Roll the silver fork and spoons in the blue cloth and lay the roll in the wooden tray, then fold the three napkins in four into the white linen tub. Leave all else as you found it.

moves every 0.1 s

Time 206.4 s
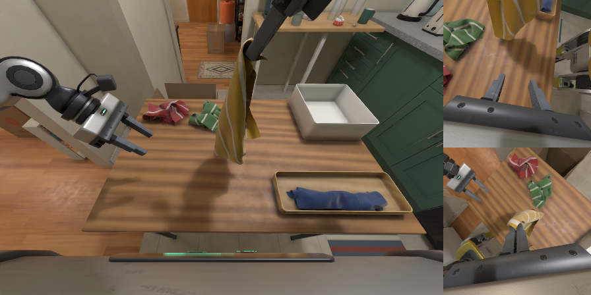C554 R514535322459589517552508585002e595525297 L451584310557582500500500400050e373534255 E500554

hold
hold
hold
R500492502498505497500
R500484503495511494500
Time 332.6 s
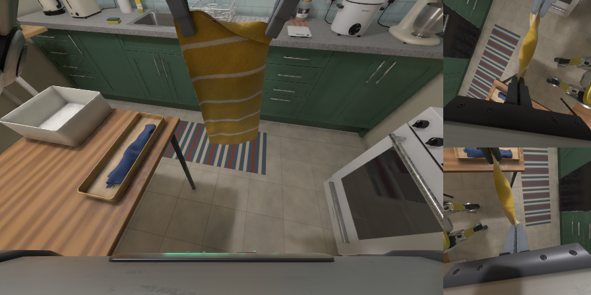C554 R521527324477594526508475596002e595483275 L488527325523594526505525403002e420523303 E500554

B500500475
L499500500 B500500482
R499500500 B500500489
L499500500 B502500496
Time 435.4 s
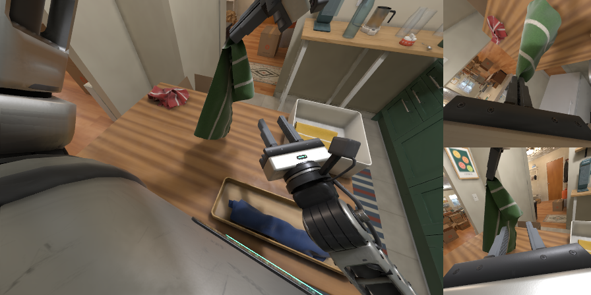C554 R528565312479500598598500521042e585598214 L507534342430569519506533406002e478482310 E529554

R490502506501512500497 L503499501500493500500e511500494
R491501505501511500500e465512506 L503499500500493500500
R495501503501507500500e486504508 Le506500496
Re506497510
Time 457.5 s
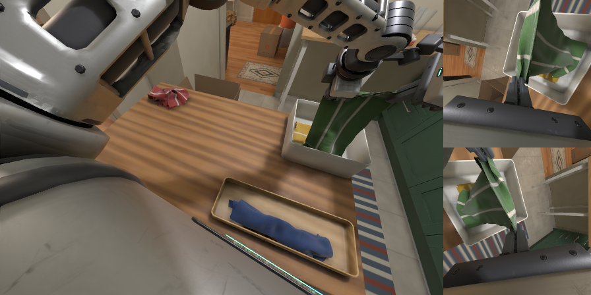C554 R615567335511582556537445575002e620534234 L581573348530582549476556421002e496504314 E529554

R502512516505501498500 L502512515504500498500e501513506
R502511516505501498500 L501512515504499499500e500516507
R502510515504500499500 L500510514504499499500
R501507509503500499500 L500506509503500499500
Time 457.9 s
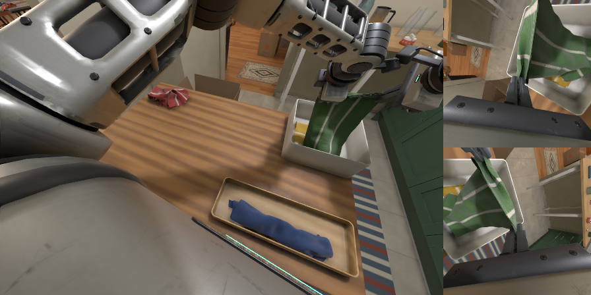C554 R615572342513579560536439571002e618538237 L582577354531579553478561424002e497510317 E529554

R500502503
hold
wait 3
L500500500
R500498498499500501500 L499498498
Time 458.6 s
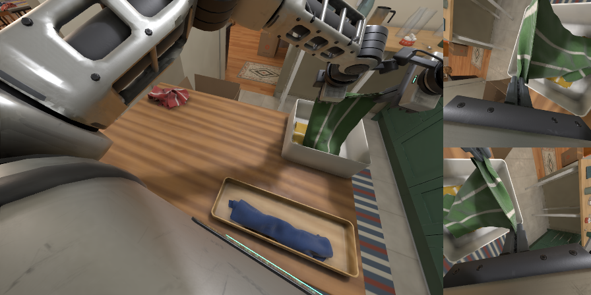C554 R615572342514578561536438570002e618538238 L582577354532578554478561424002e497510317 E529554

R497491491496500501500e502491496 L497492492497500502500
R494484483494499502500e503486496 L494484485495500503500
R492481480493499502500 L493481482493501503500
R492482482493499503500 L493482483493501504500
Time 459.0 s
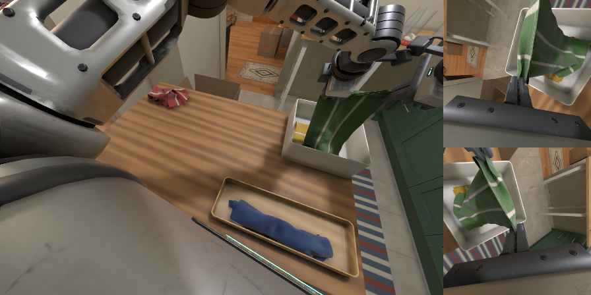C554 R613566336512583555537445575002e619534236 L580572349530582548475555420002e494506317 E529554

R493483484492499503500 L493483485493501504500
R495484484492499503500 L494483486493501504500
R495483486492499502500 L494484487493501503500
R495484488492499502500 L495485488494500503500
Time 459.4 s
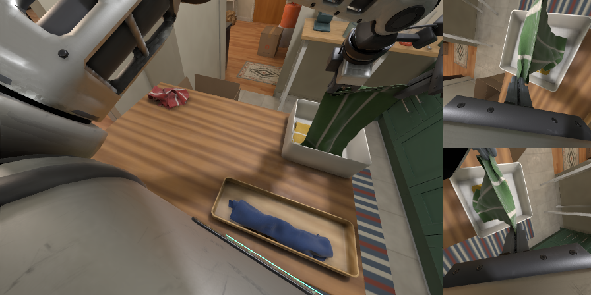C554 R610559329508589546537455581002e619529236 L577564343526588539472545415002e492503317 E529554

R495484490492499503500 L495485490493500504500
R496485490492499503500 L496485491492501504500
R497486490492499503500 L496486491492501503500
R497485491492499503500 L496486491492501503500e501495497
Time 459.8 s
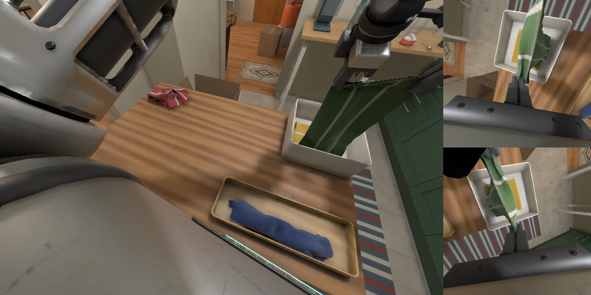C554 R608553325503594535538466586002e617525238 L575558338522593528469534411002e492502317 E529554

R497486491492499503500 L496486491492501504500
R497486491492499503500 L496487492493501504500
R497487492492500503500 L496487493493501503500
R497486494492500503500 L496487494492501503500
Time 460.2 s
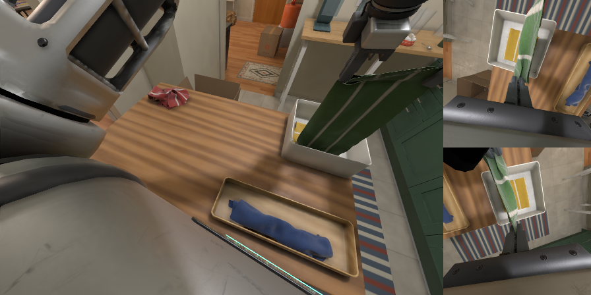C554 R607547321499597524538479590002e615521242 L574552335518597517466522409002e492501315 E529554

R498487494492499503500 L496488494492501504500
R499487494492499503500 L497489495492501504500
R499488495492499503500e490486510 L498489496493501503500
R499489497493499503500e490485509 L497490497493500503500
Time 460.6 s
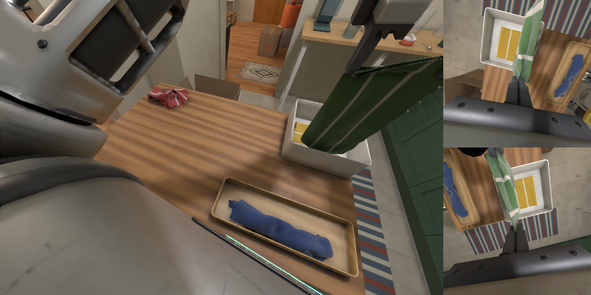C554 R606541319493599512538491592002e611516246 L573546332513599505464510407002e495502314 E529554

R500493498 L498494498
L499498500499500501500
R501500499499500500500
R501500500
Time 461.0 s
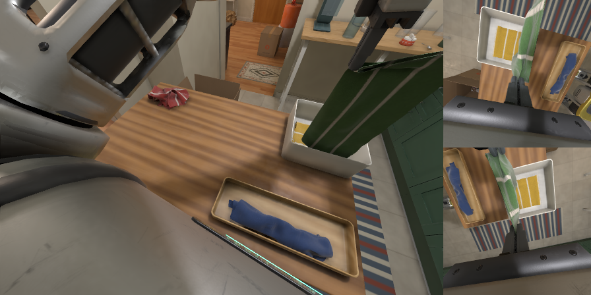C554 R606540319492599508537495593002e610514248 L572545332512599501464505407002e497502313 E529554

hold
hold
hold
hold
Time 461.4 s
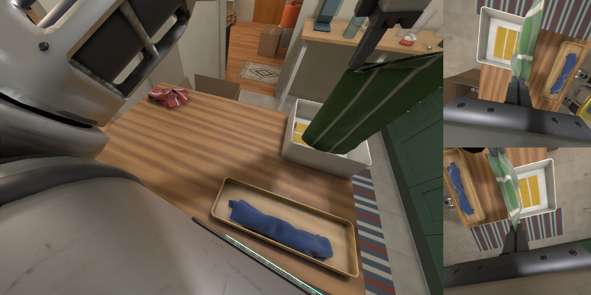C554 R606540319492599508537496593002e609514248 L572545332512599501464505407002e497502313 E529554

hold
hold
hold
hold
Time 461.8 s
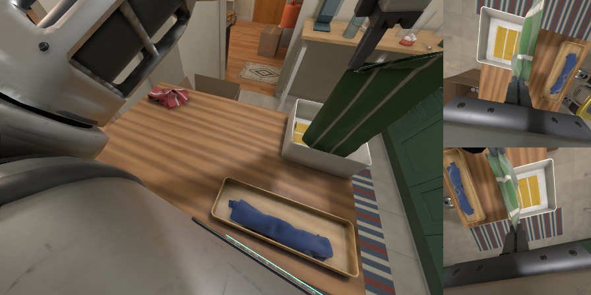C554 R606540319492599508537496593002e609514248 L572545332512599501464505407002e497502313 E529554

hold
hold
hold
hold
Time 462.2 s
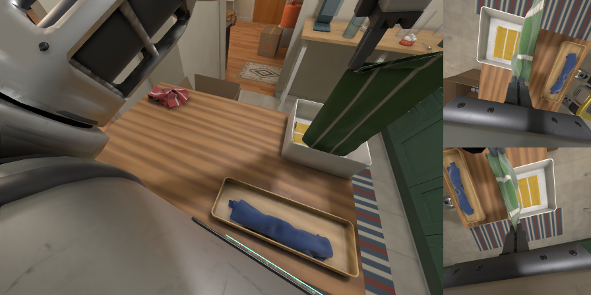C554 R606540319492599508537496593002e609514248 L572545332512599501464505407002e497502313 E529554

hold
hold
hold
hold
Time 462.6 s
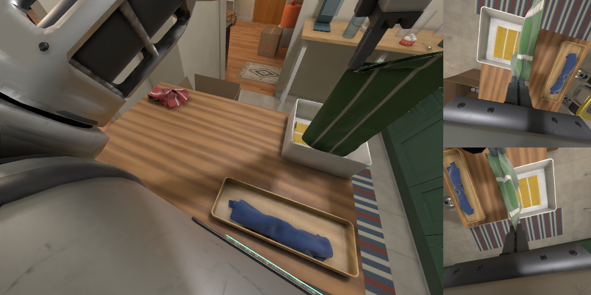C554 R606540319492599508537496593002e609514248 L572545332512599501464505407002e497502313 E529554

R497504495 L496505496
R494508490501501500500 L492509491
R493509489 L491510490
R494509489 L492509491
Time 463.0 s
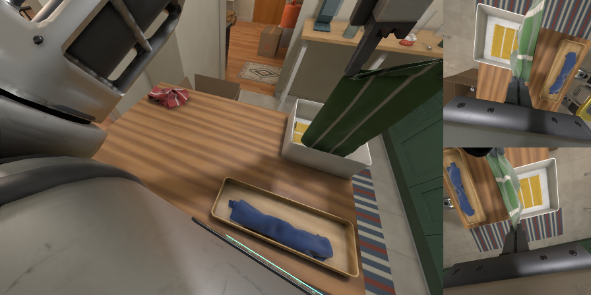C554 R604542316492599509538495592002e612516245 L570547329512599501464506407002e493501315 E529554

R495508491500500500500 L493508492500501501500
R496507493 L494507493
R497506494 L495506495e494497502
R499505496 L496505498e495497501
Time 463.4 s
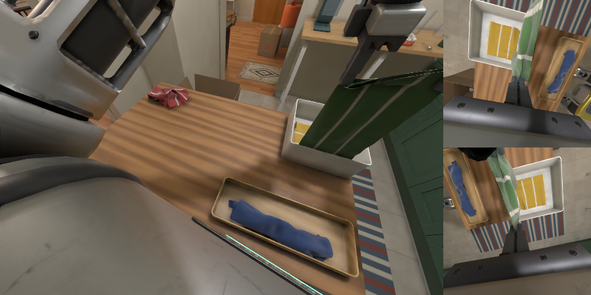C554 R601545312492599509538495593002e615518241 L568550326511599501463505407002e490501317 E529554

R500503498501500500500 L498504499
R501502499 L499503500501500500500
R501501500501501499500 L499503500
R501501500 L499502501
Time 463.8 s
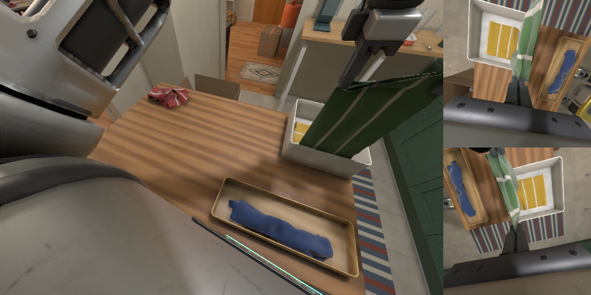C554 R601546312492599510538494592002e615519240 L567551325512599501463506407002e489500317 E529554

R501502500501500499500 L499502501501500500500
L499503501
R502504500502500500500 L499505502502499500500
R502506502502500499500 L500506503503499500500
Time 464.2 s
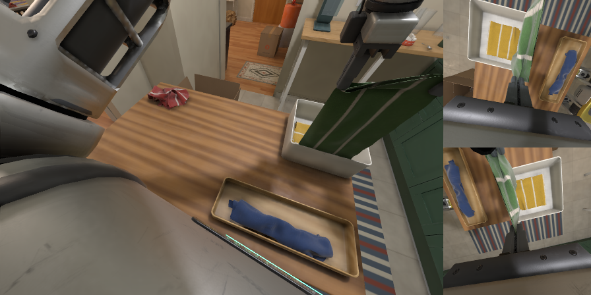C554 R601547312493599511538492592002e616519240 L568552325512599503464507407002e489501318 E529554

R502507503502501499500 L500508504503500500500
R503507504502501499500 L501509505503500499500
R504507507503500499500 L502508508503500499500
R506506510504500498500 L503507511504500499500
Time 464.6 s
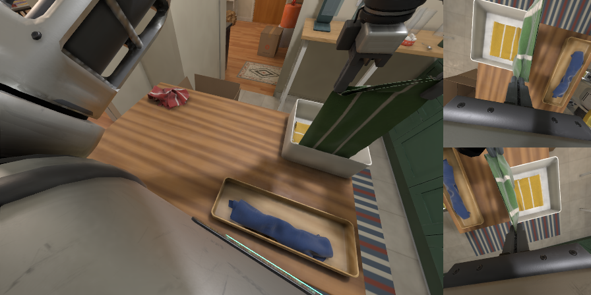C554 R602550314494599514538489592002e616521239 L568555327514599507464511407002e489501318 E529554

R508506513505501498500 L505507513505499499500
R509506515505501498500 L506506515505499499500
R509505516505501498500 L506506515506499498500
R509505516506501497500 L506506516506500498500
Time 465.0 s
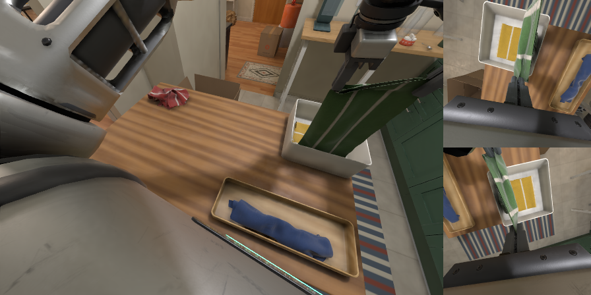C554 R605552320497598521538482591002e616522241 L571557333516598513465518408002e490503318 E529554

R508504516507501497500 L506506516506500498500e503500498
R509504516507501497500 L506505516507499498500
R509505516506501498500 L506505516507499498500
R509505516506501498500 L506505516506499498500
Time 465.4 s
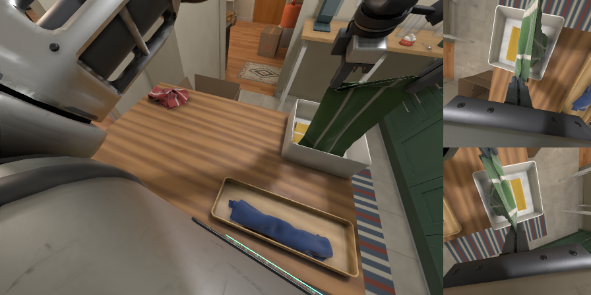C554 R608554327501596529539473588002e615524243 L574559339520596522467527410002e492504317 E529554

R509504516506501497500e499499501 L506505516506499498500
R508504515506501497500e499500502 L506505515506499498500
R508503515506501498500 L506504515506500498500
R508504515506501498500 L506504515506500499500
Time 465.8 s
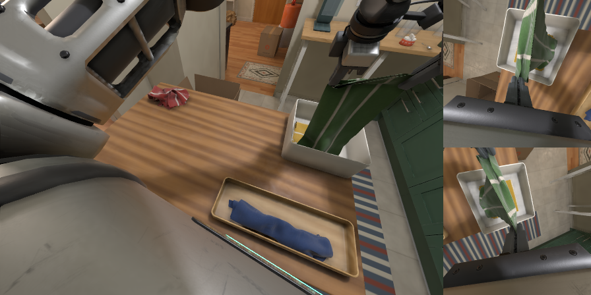C554 R611556333504593537538465585002e614524244 L577561345522593529469535412002e494506317 E529554

R508504515506501498500 L506504515505499499500
R508504515505500498500 L506504514505499498500
R508504515505500497500 L505504514506500498500
R507503514505501497500 L505504514506500498500
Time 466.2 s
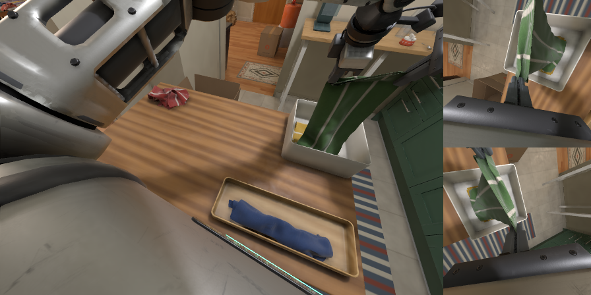C554 R614558340507590543538458582002e613526246 L580563351524590536470542415002e496508316 E529554

R505502508 L503502509
hold
R501500500501500500500
hold
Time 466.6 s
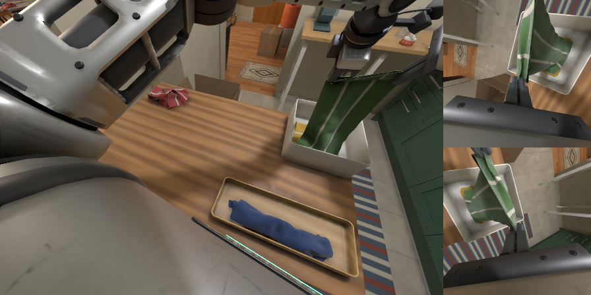C554 R615558342508589545538455581002e613527247 L581563353526589538471545416002e496509316 E529554

hold
R504502507503500499500 L502504507502499500500
R506504513505500498500 L504507513504499499500
R507507516505501498500 L505509515505499498500
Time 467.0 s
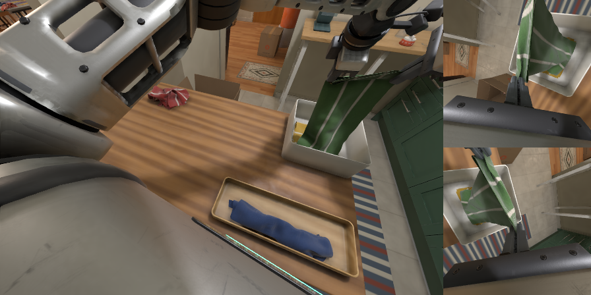C554 R616559345509587548537452580002e612527248 L582564356526588541472547416002e498510316 E529554

R507507516505501498500 L504508515505499498500
R507507515505501498500 L504509515505499498500
R507508515505501498500 L505509515505499498500e506506497
R508510515506501498500 L505510515506499499500
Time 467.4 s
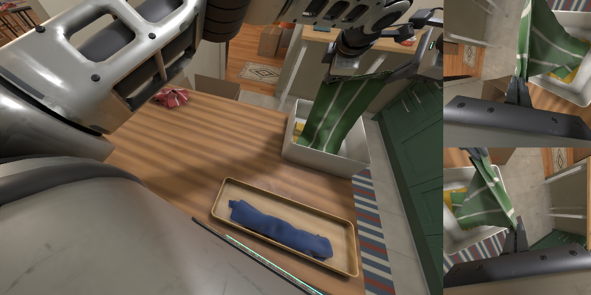C554 R618562350511584553537447577002e610530251 L584567361528584546474553419002e500514316 E529554

R508510516506501497500 L505510515506500499500
R508511516506501497500 L505512516506500498500
R507512516506501497500 L505512517506499497500
R507513516506501497500 L505513516506499498500
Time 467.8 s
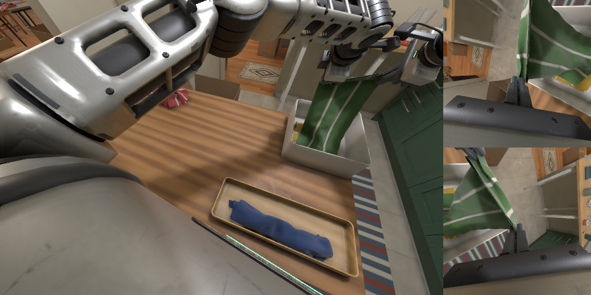C554 R621567358515579560535439571002e608533253 L587573368530579553477560424002e503519314 E529554

R507514514506501497500 L505514514506499498500
R506515511506501498500 L504515512506500498500
R505516509506500498500 L503516510506500498500e501515500
R504519506505500498500e500509499 L502519508505499498500e502518499
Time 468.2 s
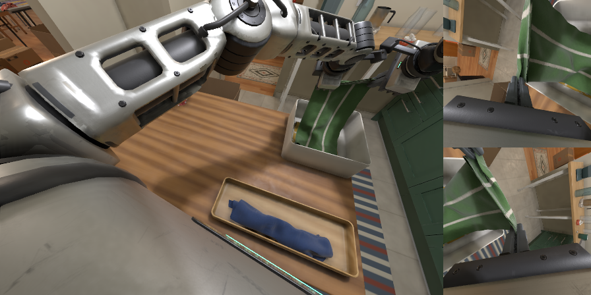C554 R623573363517573566534433566002e607538255 L588579373532574560479567429002e505525314 E529554

R503522504504501498500 L502521506e502520498
R503523502 L501522504503500499500e503519500
R502522501502500499500 L500522503
R501519499 L500520501501500500500
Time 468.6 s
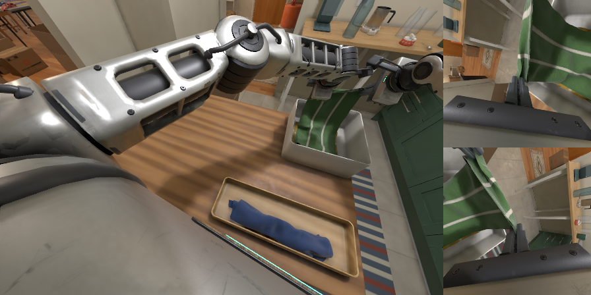C554 R624582364519571568533430563002e607542255 L589588375533571563481570431002e506533313 E529554

R500515497500500500500 L499517499499500501500
R499513495498500501500 L498514497
R499511494 L498511497498500501500
R500506495
